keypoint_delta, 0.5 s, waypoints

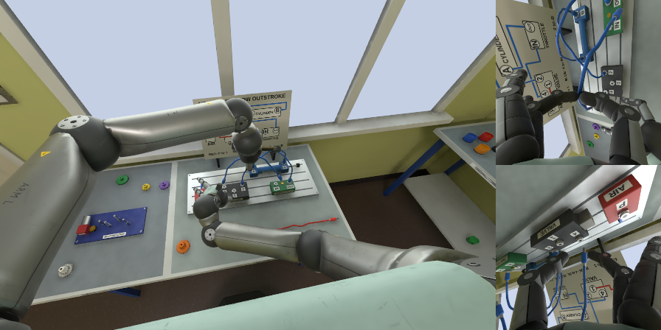R -113 724 422, 5 75 66, -94 -19 29, 29, tips 0 -25 145, 23 102 130, 0 22 146, -23 102 129. L 12 554 483, 6 85 53, -10 53 -84, 1, tips 0 11 129, 23 -82 143, 0 -7 131, -23 -82 143. Base. Camera 846, 0 79 62, 100 0 0

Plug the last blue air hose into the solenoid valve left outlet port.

R499499502506501498498499502t500500500i500502499m500501500r500500500 L501500500501499499501499499t500497498i500500500m500506496r500500500 B500500500
